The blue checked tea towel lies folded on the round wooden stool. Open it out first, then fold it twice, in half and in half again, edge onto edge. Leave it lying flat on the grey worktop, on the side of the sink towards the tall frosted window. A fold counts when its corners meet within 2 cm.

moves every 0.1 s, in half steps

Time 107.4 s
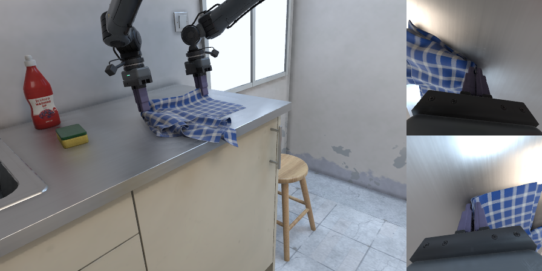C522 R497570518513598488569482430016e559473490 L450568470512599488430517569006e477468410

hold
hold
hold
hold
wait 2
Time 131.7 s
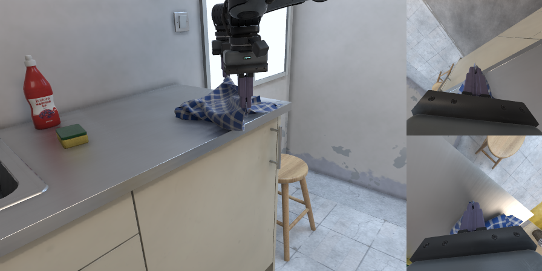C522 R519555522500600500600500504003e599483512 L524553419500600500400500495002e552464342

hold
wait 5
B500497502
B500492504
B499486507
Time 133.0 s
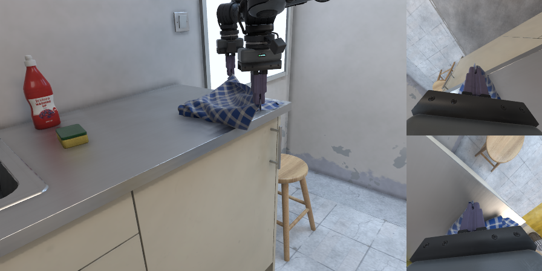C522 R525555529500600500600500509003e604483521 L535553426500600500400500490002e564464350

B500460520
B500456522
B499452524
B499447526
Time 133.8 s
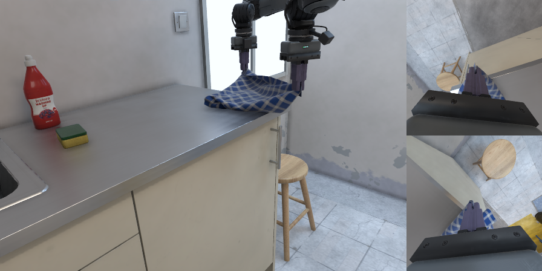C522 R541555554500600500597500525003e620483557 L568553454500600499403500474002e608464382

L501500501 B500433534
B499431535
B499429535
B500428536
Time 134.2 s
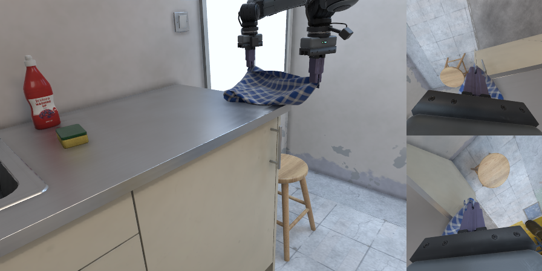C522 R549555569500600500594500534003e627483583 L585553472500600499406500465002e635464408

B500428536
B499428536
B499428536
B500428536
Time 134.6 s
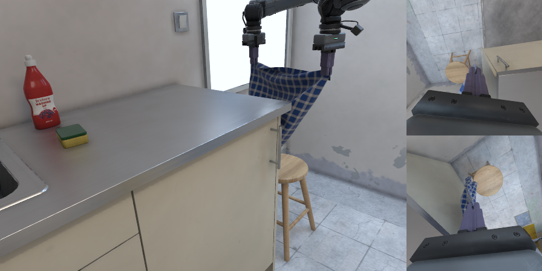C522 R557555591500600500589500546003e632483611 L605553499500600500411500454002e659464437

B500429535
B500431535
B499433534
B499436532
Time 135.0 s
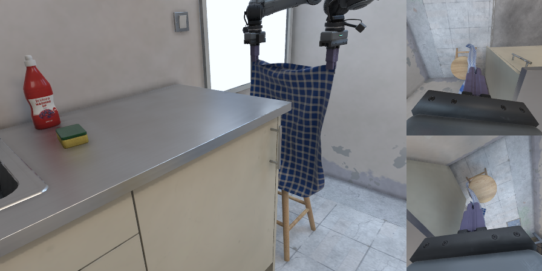C522 R561555610500600500583500555003e634483638 L618553524500600500417500444002e680464468

R500500500 B499438531
B500441530
B499445528
B499448526
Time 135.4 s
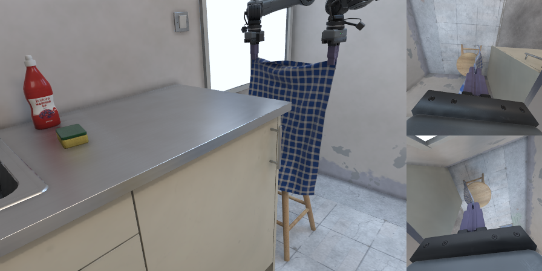C522 R563555626500600500578500562003e633483662 L627553545500600499422500437002e694464496

B499452524
B499457522
B499461519
B499466517
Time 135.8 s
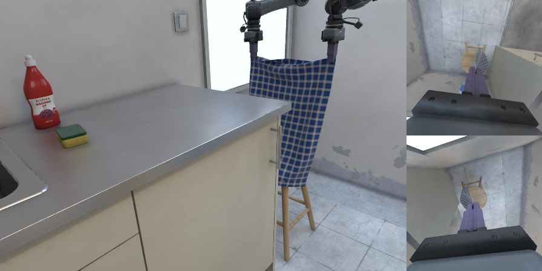C522 R563555638500600500574500567003e631483679 L633553561500600499426500432002e703464518

B500471515
B500476512
B499482509
B499487506
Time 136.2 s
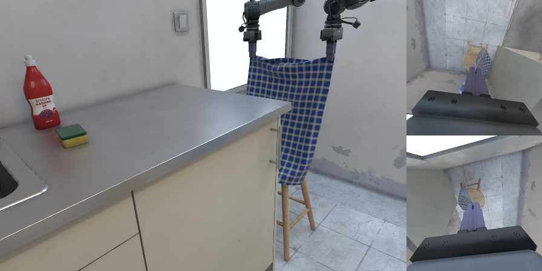C522 R563555644500600500572500570003e629483688 L636553570500600499429500430002e708464531

B500492504
hold
hold
hold
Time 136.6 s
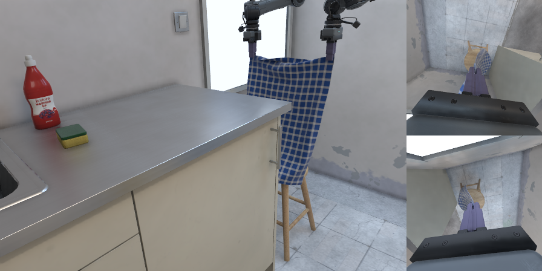C522 R563555644500600500571500570003e629483690 L636553571500600499429500429002e708464533

hold
hold
hold
hold
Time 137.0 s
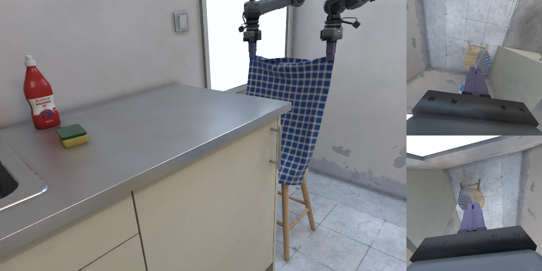C522 R563555644500600500571500570003e629483690 L636553571500600499429500429002e708464533

hold
hold
hold
hold
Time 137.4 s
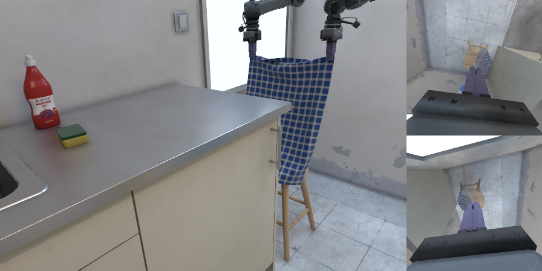C522 R563555644500600500571500570003e629483690 L636553571500600499429500429002e708464533

hold
hold
hold
B501501500
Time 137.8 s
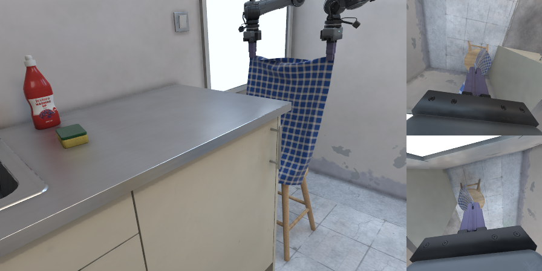C522 R563555645500600500571500570003e629483690 L636553571500600499429500429002e708464533

B503503500
B506507500
B510511500
B515515500
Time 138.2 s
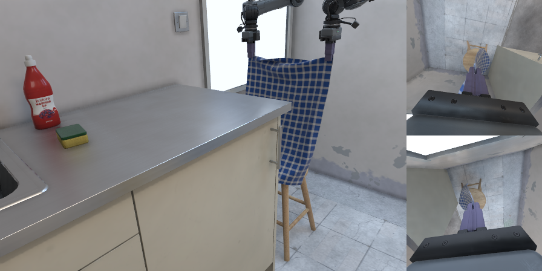C522 R560555641500600500571500570003e626483687 L633553567500600499429500429002e706464530

B519518500
B522522500
B525525500
B528529500
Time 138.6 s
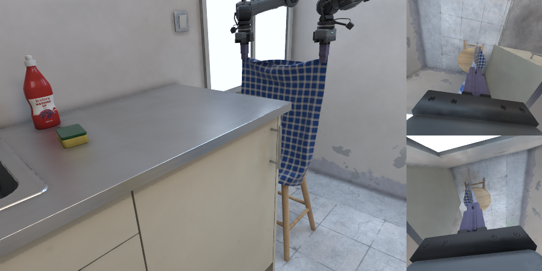C522 R549555631500600500571500570003e617483678 L622553557500600499429500429002e696464521

B531532500
B534535500
B537537500
B540540500
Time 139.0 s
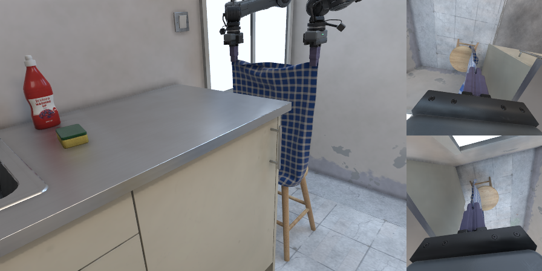C522 R534555615500600500571500570003e602483662 L607553541500600499429500429002e681464505

B542543500
B544545500
B546546500
B548548500
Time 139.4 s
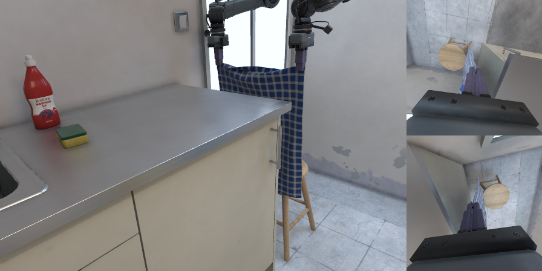C522 R514555595500600500571500570003e582483643 L586553521500600499429500429002e661464485

B549549500
B550550500
B550551500
B550552500
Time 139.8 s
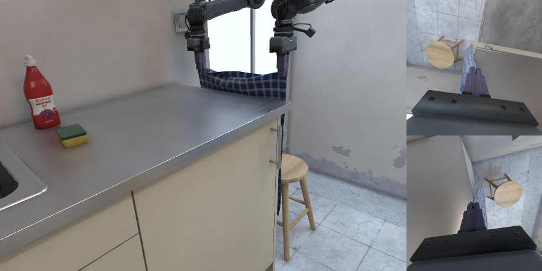C522 R491555572500600500571500570003e560483620 L564553498500600499429500429002e639464463

B551552500
B551551500
B550551500
B549550500
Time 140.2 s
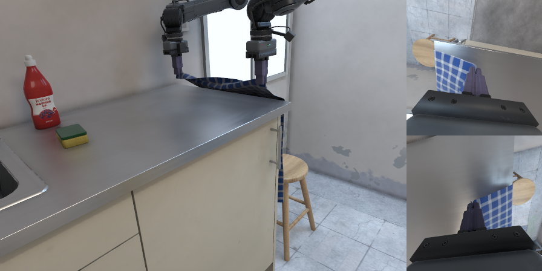C522 R469555549500600500571500570003e537483597 L542553476500600500429500429002e617464440

B549549500
B547547500
B545546500
B543544501
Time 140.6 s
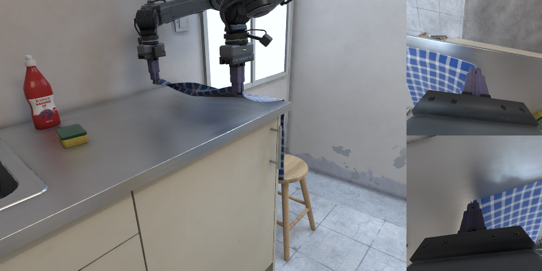C522 R448555528500600500571500570003e516483576 L521553455500600499429500429002e596464419

B542542501
B539540500
B536537499
B533533500
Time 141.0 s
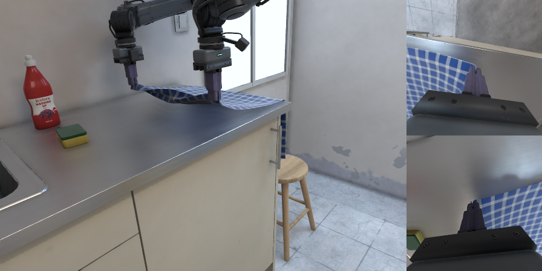C522 R431555511500600500571500570003e498483558 L504553437500600499429500429002e578464401

B531530500
B527528500
B524525500
B520521500
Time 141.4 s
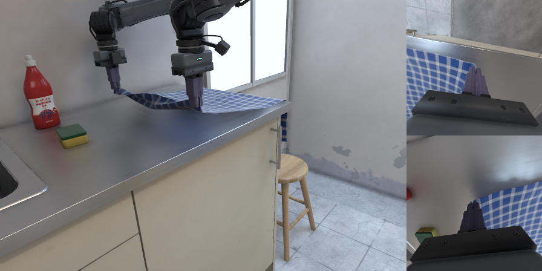C522 R419555499500600500571500570003e486483545 L492553425500600499429500429002e566464389

B517516500
B513513500
B509509500
B505505500
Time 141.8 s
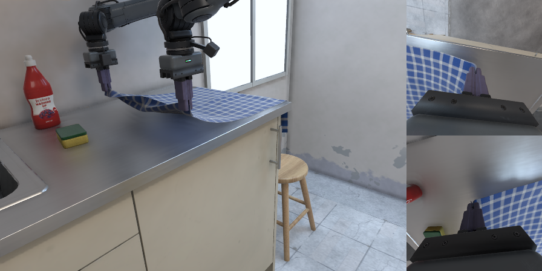C522 R414555493500600500571500570003e480483540 L487553420500600499429500429002e560464383

hold
hold
hold
hold
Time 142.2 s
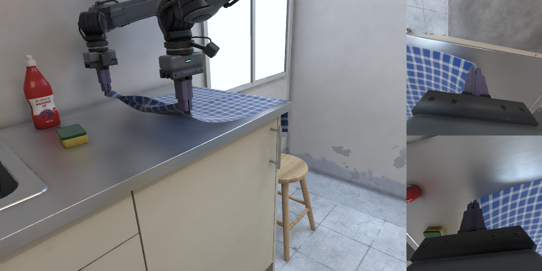C522 R414555494500600500571500570003e480483539 L487553420500600499429500429002e559464382

hold
L500500500
hold
hold
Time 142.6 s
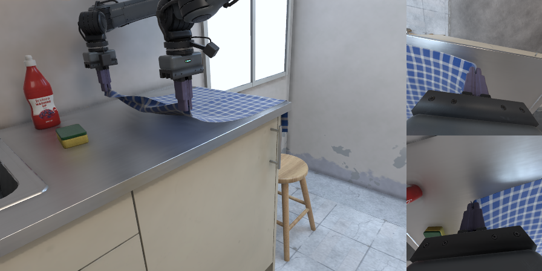C522 R414555494500600500571500570003e480483539 L487553420500600499429500429002e559464382

hold
hold
hold
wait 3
R489512489496500504500 L490512490
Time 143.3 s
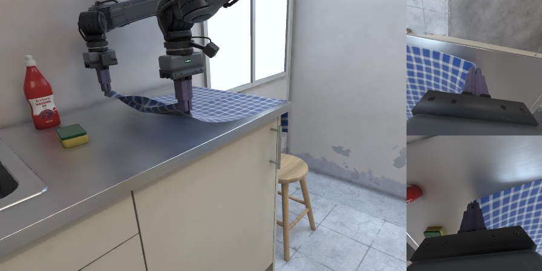C522 R414555494500600500571500570003e480483539 L487553420500600499429500429002e559464382

R478524477491500508500 L479526479
R468530470489498511500 L469534471
R465534464487498513500 L465540467
R462536461486500514500 L464542463500498500500
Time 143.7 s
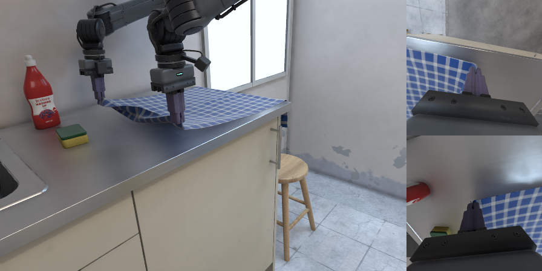C522 R408561487493600493570510570003e474480543 L481561414500600500429500429002e555468386

R462536461486500514500 L465540464
R462536464486500514500 L466540466
R464534463487500515500 L466540466
R471528470489498514500 L472532471
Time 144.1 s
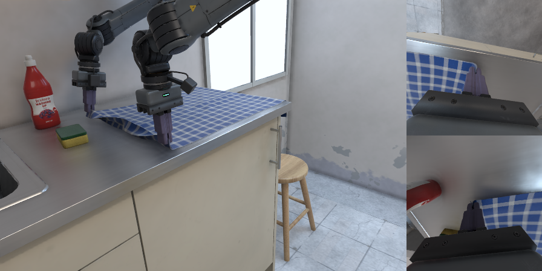C522 R400569479484597483569524569003e469478540 L473570407500600500430500429002e548473387

R478520477491498508500 L479522479
R489510489496500504500 L490512490
hold
L501500499
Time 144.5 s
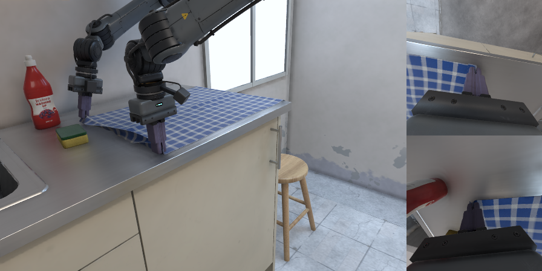C522 R397572476480596479567529568003e467477538 L471573404500600500430500429002e545475386

L500500500
hold
R500500500500500500535 L500500500501500501521
hold
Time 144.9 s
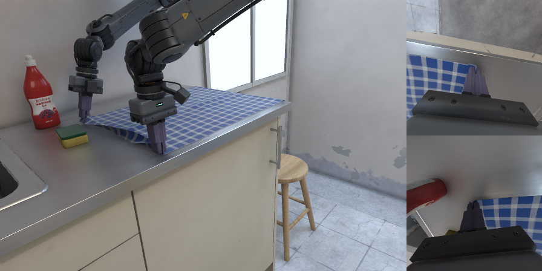C522 R397572476480596479567529568003e467477538 L471573404500600500430500429002e545475386

hold
hold
hold
hold
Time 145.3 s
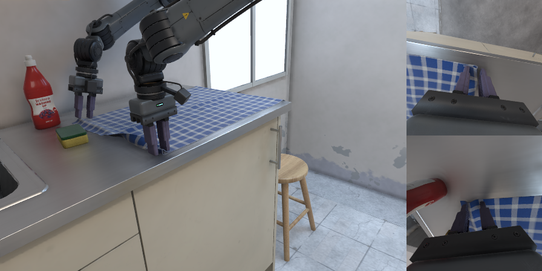C522 R397572476480596479567529568034e467477538 L471573404500600500430500429023e545475386

hold
hold
hold
hold
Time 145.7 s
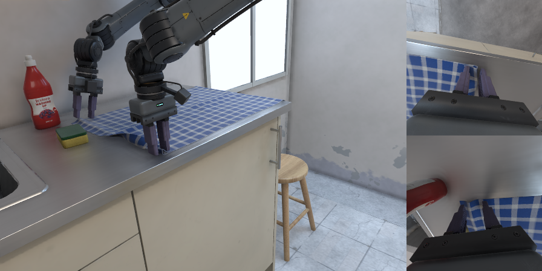C522 R397572476480596479567529568038e467477538 L471573404500600500430500429023e545475386

hold
hold
hold
L500500503
hold
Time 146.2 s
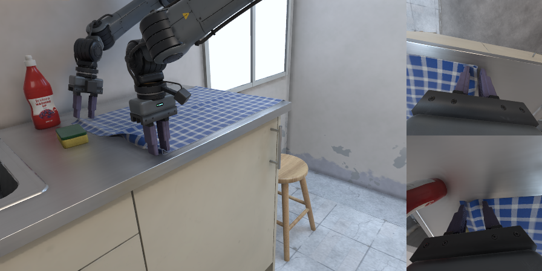C522 R397572476480596479567529568038e467477538 L471573404500600500430500429023e545475386

hold
hold
hold
R499492499500500500504 L490502484499498499500
R500484497 L481504469
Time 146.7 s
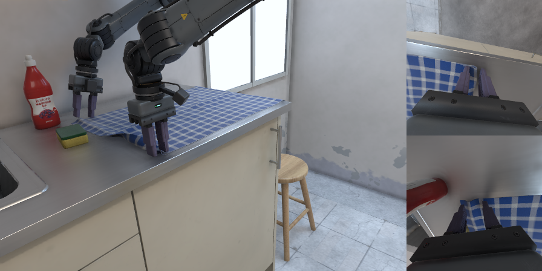C522 R397571476480596479567529568038e468477538 L469574402500600500430500428023e544475386

R499480499 L471502464
R501478501 L468500464
R501478501 L468500464
R501478501500500500503 L468496467501500499508
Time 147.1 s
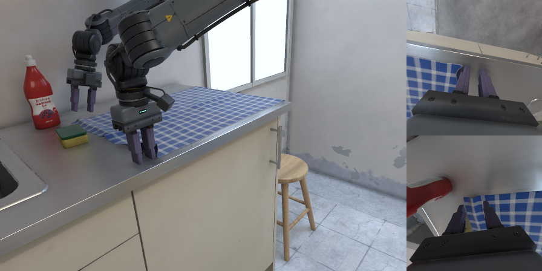C522 R397566476479596479567529568045e469478540 L462574394500600500430500428023e539478386

R501474501501500499500 L480478483
R503470503504500496504 L497458500500500500521
R503468503506500494500 L515442516
R504470501507500493500 L522434529499500499515
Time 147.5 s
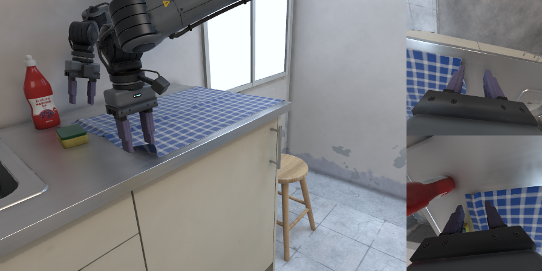C522 R397559477482597482568525569049e469478541 L463563395500600500430500428049e540479391

R503476503506500494500 L521446527
R503484503504500496500 L514462520500500500500
R501492501 L510482510
R500496500501500499504
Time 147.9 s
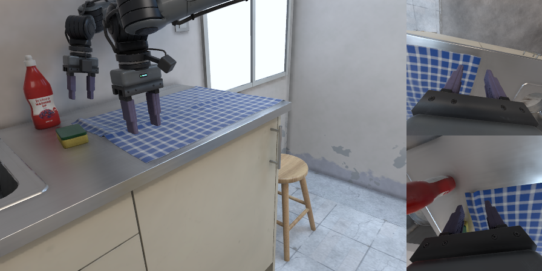C522 R398556477485598485569521569049e468478540 L465556398500600500430500428050e543480399

R500500500 L500500500
hold
hold
R500500500500500500503
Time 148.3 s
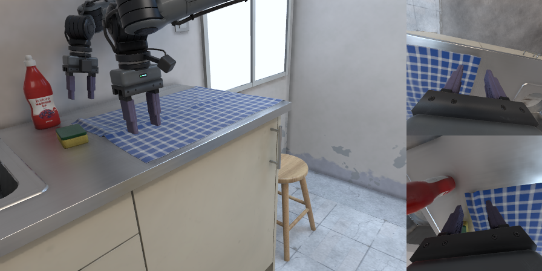C522 R398556477485598485569521569053e468477539 L465556398500600500430500428050e543480399

R500500500500500500497
hold
hold
B497499501
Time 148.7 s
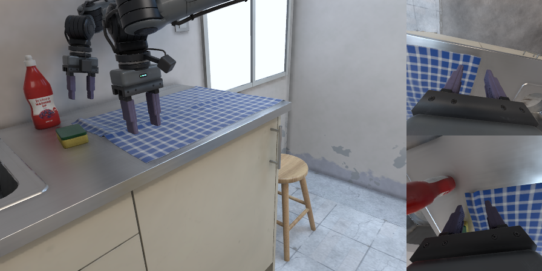C522 R398556477485598485569521569050e468477539 L465556398500600500430500428050e543480400

B489496505
B477493510
B465490514
B455487518
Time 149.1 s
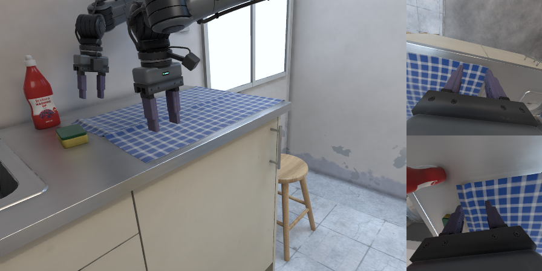C522 R409556476486598485567521572050e476477541 L480556400501600500433500426050e554480403

B448484522
B443482524
B441481525
R500500500 B441481525
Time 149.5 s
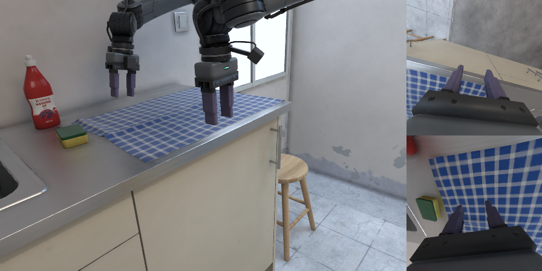C522 R436556477487598484561521577050e496477546 L511556406501600500439501421050e584480414

B445483524
B450485521
B458487518
B467490514
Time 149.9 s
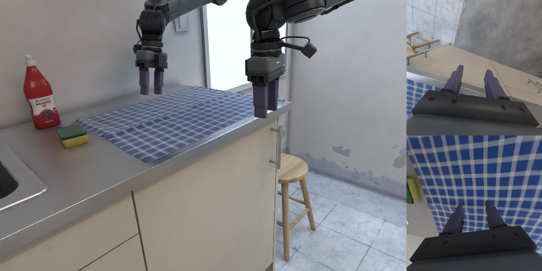C522 R455556478488598483557521580050e514477551 L535556412501600500443500418050e611480425

B478494509
B491497504
hold
hold
